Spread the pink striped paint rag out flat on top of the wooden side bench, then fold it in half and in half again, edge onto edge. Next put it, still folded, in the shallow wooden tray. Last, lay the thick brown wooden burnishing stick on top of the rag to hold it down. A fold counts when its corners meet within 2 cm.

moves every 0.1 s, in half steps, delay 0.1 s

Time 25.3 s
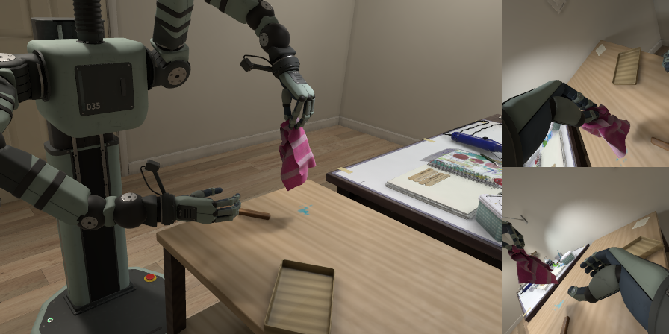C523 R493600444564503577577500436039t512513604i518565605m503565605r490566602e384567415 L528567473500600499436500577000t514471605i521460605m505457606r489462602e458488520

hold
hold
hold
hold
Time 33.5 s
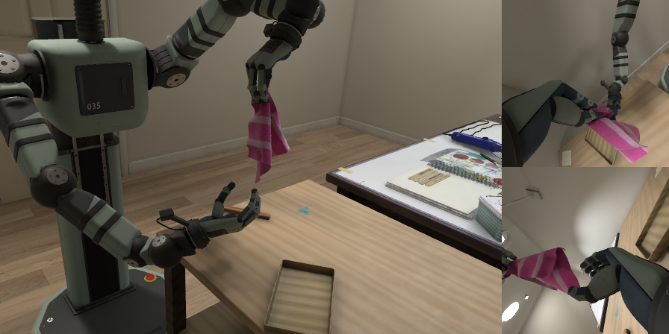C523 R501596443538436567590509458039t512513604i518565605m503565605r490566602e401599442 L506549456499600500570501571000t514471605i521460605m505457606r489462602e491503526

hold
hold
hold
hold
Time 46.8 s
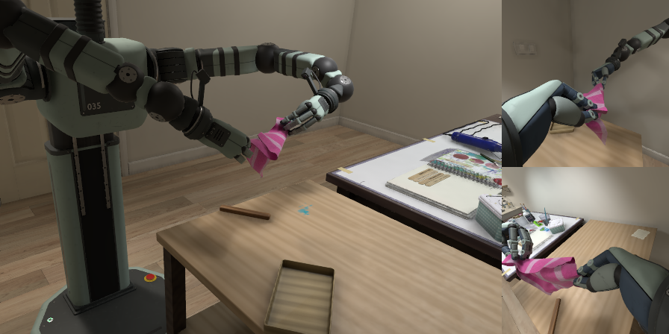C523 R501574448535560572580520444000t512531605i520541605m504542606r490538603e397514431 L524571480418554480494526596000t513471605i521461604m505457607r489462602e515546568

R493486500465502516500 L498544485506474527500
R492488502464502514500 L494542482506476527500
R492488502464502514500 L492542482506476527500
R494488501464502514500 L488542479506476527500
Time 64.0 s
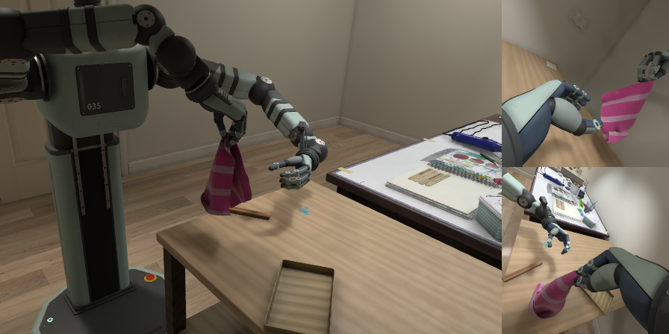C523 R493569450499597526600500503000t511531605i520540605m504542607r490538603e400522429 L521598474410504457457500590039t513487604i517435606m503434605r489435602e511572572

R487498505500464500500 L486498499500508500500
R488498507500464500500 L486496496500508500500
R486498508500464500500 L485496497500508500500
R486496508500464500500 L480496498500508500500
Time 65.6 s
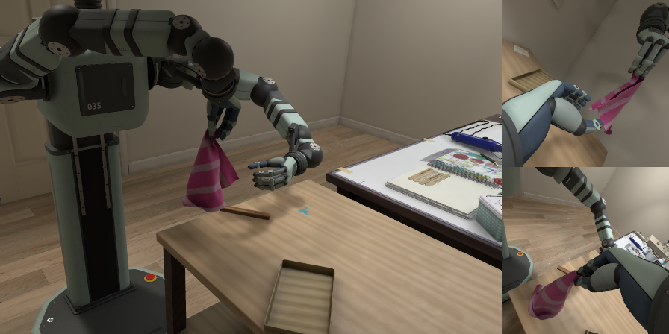C523 R484568455477597511547501588000t510532605i520540605m504543607r490538603e417521446 L507597471402503478478500598039t513487604i517435606m503434605r489435602e513571566

R484500509500464500500e526520524 L477496492500508500500
R486498508500464500500e522522522 L478496494500508500500
R488498507500472500500e518518515 L484498496
R490500503500486500500 L490498499502502499500
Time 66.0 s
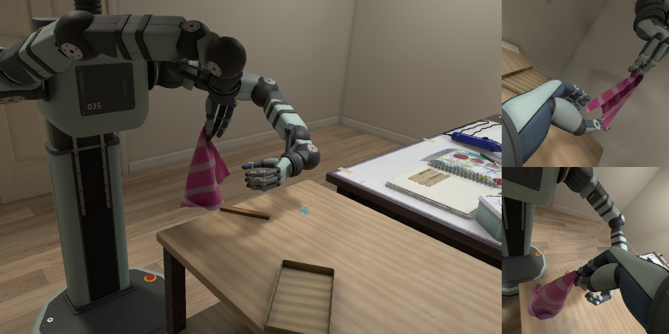C523 R482568456475597505521501598000t510533605i520540605m504543607r490538603e421523451 L503597470401504484484500599039t513487604i517435606m503434605r489435602e513570564

hold
hold
L497498499
hold
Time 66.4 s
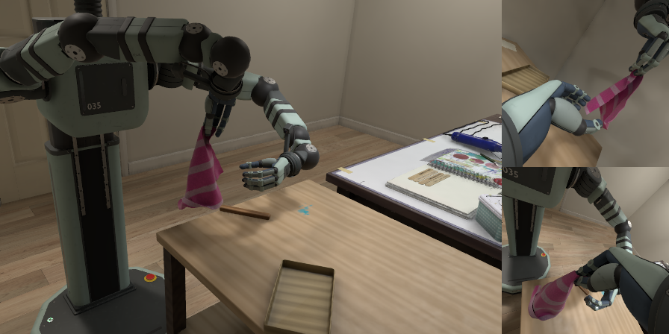C523 R481568457474597502511501599000t510533605i520540605m504543607r490538603e422524452 L502597470401504486486499599039t513487604i517435606m503434605r489435602e514570563

hold
L497498499
hold
hold
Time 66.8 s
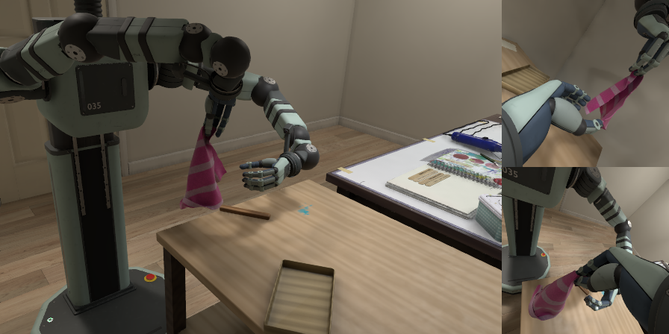C523 R481568457474597502512501599000t510533605i520540605m504543607r490538603e422524452 L502597469401504485485499599039t513487604i517435606m503434605r489435602e514570563

hold
hold
hold
hold
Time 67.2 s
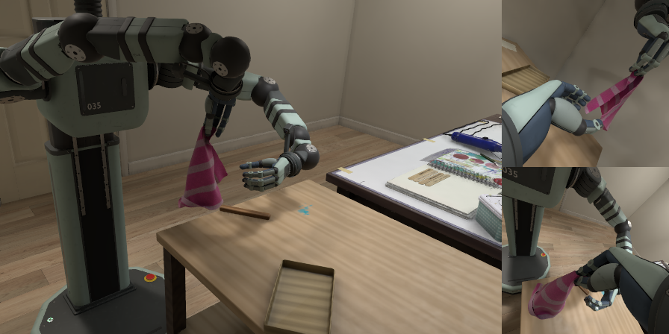C523 R481568457474597502512501599000t510533605i520540605m504543607r490538603e422524452 L502596469401504485485499599039t513487604i517435606m503434605r489435602e514570563

L491498508500486500500
L485500513498470501500
L481500518498464501500
L479498515500466500500
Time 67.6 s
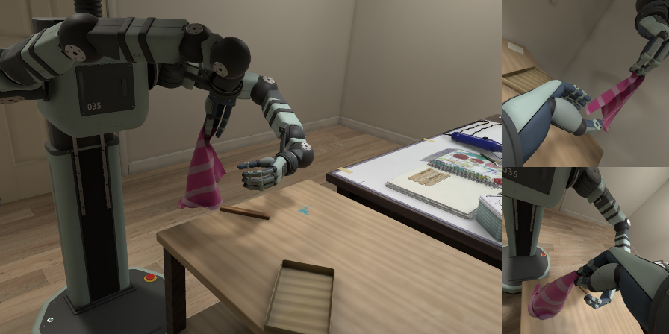C523 R481568457474597502512501599000t510533605i520540605m504543607r490538603e422524452 L501597470403503475475500597039t513487604i517435606m503434605r489435602e512570570

L476498507500472500500
L472500500500480500500
L466502494500488500500
L465500488
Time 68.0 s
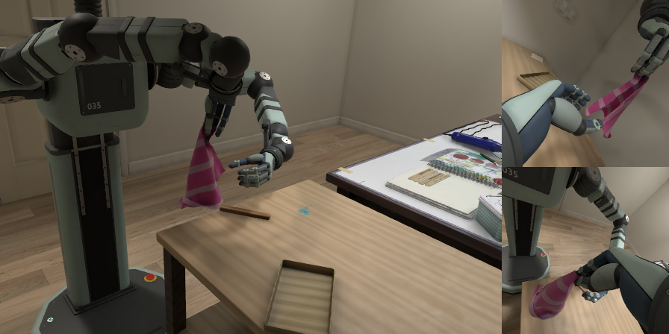C523 R481568457474597502512501599000t510533605i520540605m504543607r490538603e422524452 L496597471410503456456500590039t513487604i517435606m503434605r489435602e510569579

L463500484e499516491
L466498485
L478500490
L491498496
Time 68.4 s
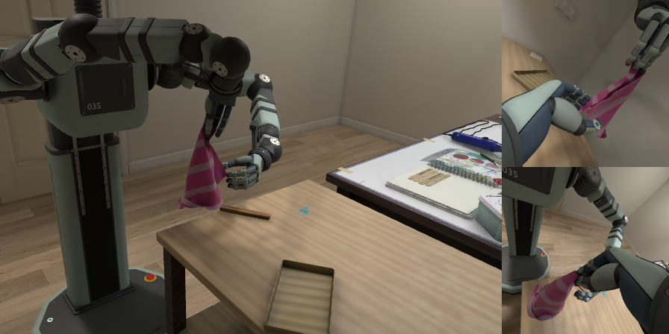C523 R481568457474597502512501599000t510533605i520540605m504543607r490538603e422524452 L489597468411503454454500589039t513487604i517435606m503434605r489435602e509571579

hold
hold
hold
hold
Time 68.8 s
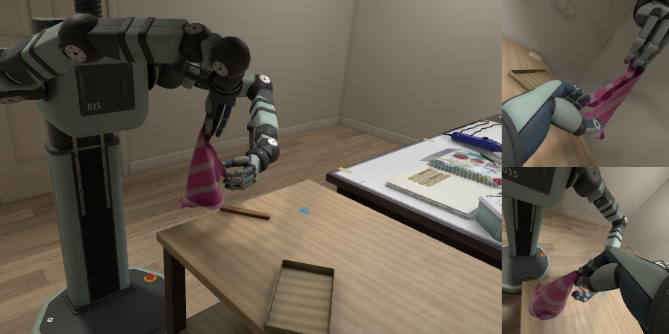C523 R481568457474597502512501599000t510533605i520540605m504543607r490538603e422524452 L489597468411503454454500589039t513487604i517435606m503434605r489435602e509571578

hold
hold
hold
hold
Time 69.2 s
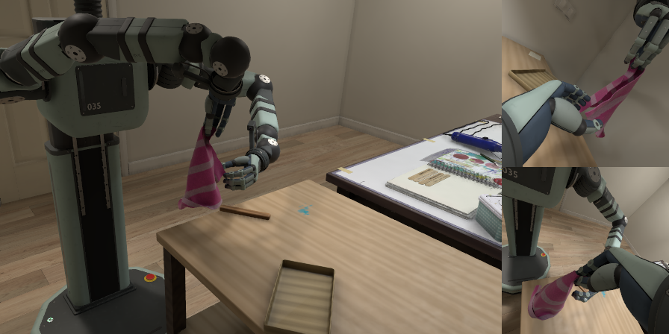C523 R481568457474597502512501599000t510533605i520540605m504543607r490538603e422524452 L489597468411503454454500589039t513487604i517435606m503434605r489435602e509571578

hold
hold
hold
hold
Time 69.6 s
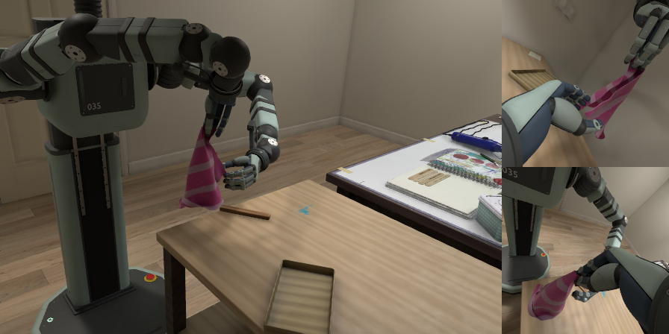C523 R481568457474597502512501599000t510533605i520540605m504543607r490538603e422524452 L489597468411503454454500589039t513487604i517435606m503434605r489435602e509571578

hold
hold
hold
L495498499t500497500i500504500m500504500r500504500
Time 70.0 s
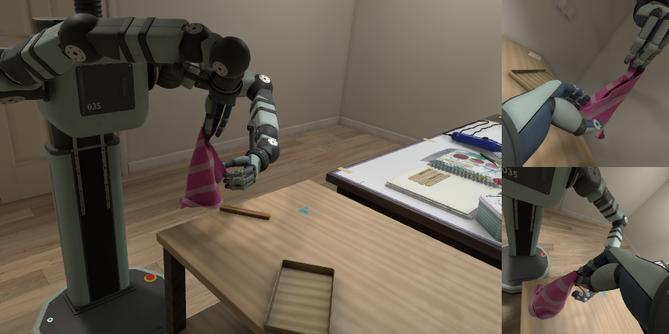C523 R481568457474597502512501599000t510533605i520540605m504543607r490538603e422524452 L489597468411503454454500589039t513487604i517435606m503434605r489435602e509571578

L492498498t500495500i500506500m500505500r500505500
L492498498i500506500m500505500r500505500
Lt500496500i500506500m500505500r500505500
Lt500497500i500506500m500505500r500505500
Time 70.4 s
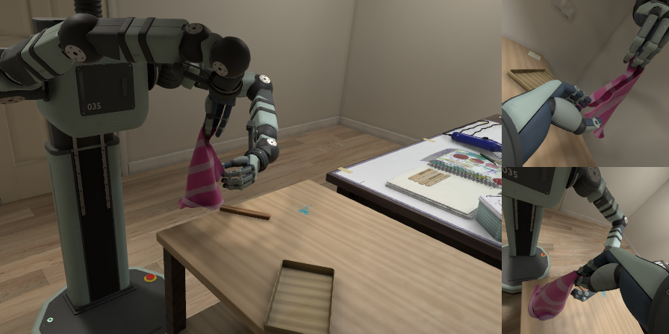C523 R481568457474597502512501599000t510533605i520540605m504543607r490538603e422524452 L488597467411503454454500589031t513483604i517440606m503439605r489439602e509571578

Lt500497500i500506500m500506500r500505500
Lt500496500i500506500m500506500r500505500
Lt500496500i500506500m500506500r500505500
Lt500496500i500507499m500506499r500505500
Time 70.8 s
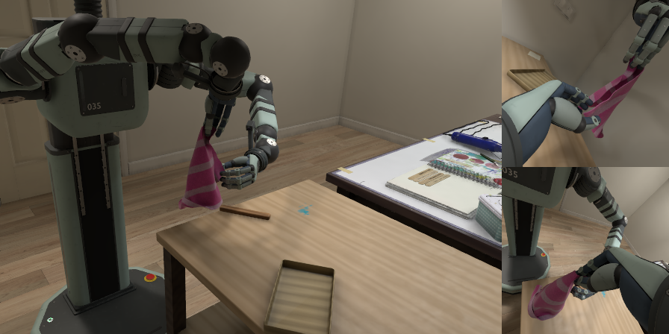C523 R481568457474597502512501599000t510533605i520540605m504543607r490538603e422524452 L488597467411503454454500589020t513479604i517447606m503446606r489445602e509571578

Lt500496500i500507499m500506499r500505500
Lt500496500i500506500m500505500r500505500
Lt500496500i500504500m500504500r500505500
Lt500495500i500504500m500504500r500505500
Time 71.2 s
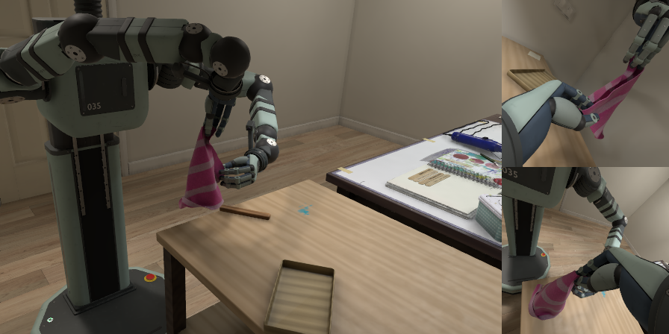C523 R481568457474597502512501599000t510533605i520540605m504543607r490538603e422524452 L488597467411503454454500589008t513475604i517455605m503453605r489451602e509571578

Lt500495500m500505500r501505500
Lt500495500r501504500
Lt500495500i500504499m500505500r500506500
Lt499494500m500505500
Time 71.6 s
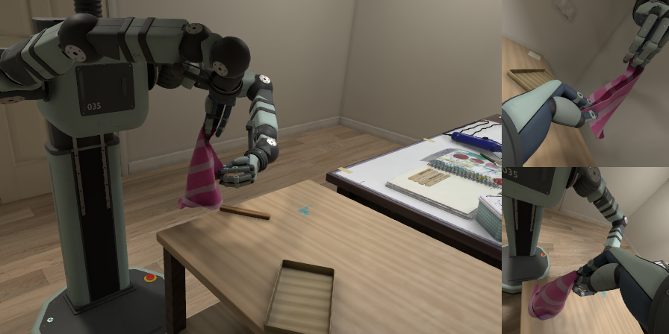C523 R481568457474597502512501599000t510533605i520540605m504543607r490538603e422524452 L488597467411503454454500589000t513470605i517457606m503458605r490457602e509571578

Lt500494500
Lt500492499
Lt501490497i499505498m500503498
Lt502482494i499510496m501506497
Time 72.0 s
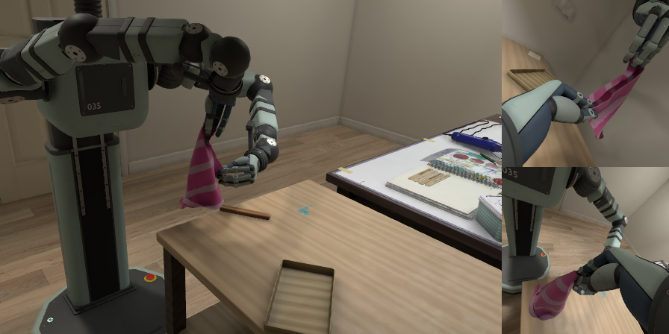C523 R481568457474597502512501599000t510533605i520540605m504543607r490538603e422524452 L488597467411503454454500589000t512469606i518458605m503460606r489462602e509571578

Lt503476490i498514494m501508496
Lt502476490
Lt502476489i497514493
hold
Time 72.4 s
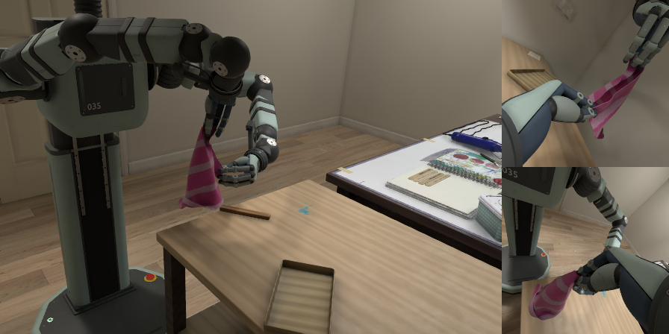C523 R481568457474597502512501599000t510533605i520540605m504543607r490538603e422524452 L488597467411503454454500589000t513467606i520459605m503463605r489462602e509571578

hold
hold
hold
hold
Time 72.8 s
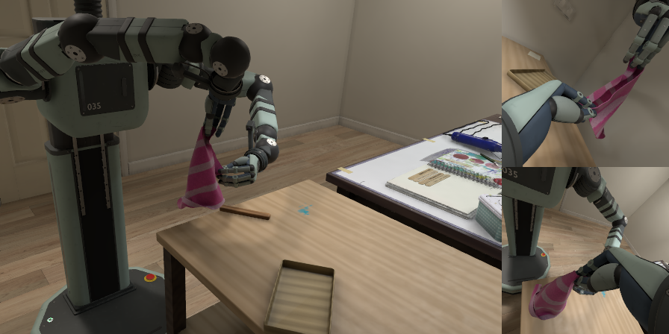C523 R481568457474597502512501599000t510533605i520540605m504543607r490538603e422524452 L488597467411503454454500589000t512466605i518458605m503463605r489462602e509571578

hold
hold
hold
hold
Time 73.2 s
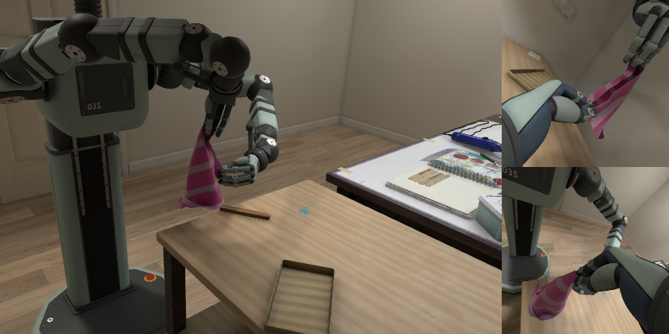C523 R481568457474597502512501599000t510533605i520540605m504543607r490538603e422524452 L488597467411503454454500589000t512466605i518458605m503463605r489462602e509571578

hold
hold
hold
hold
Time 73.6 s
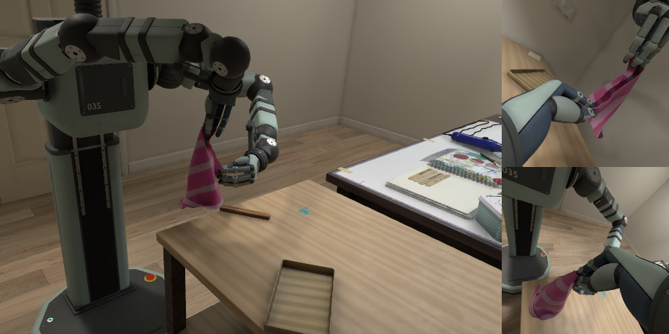C523 R481568457474597502512501599000t510533605i520540605m504543607r490538603e422524452 L488597467411503454454500589000t512466605i518458605m503463605r489462602e509571578

hold
hold
hold
hold
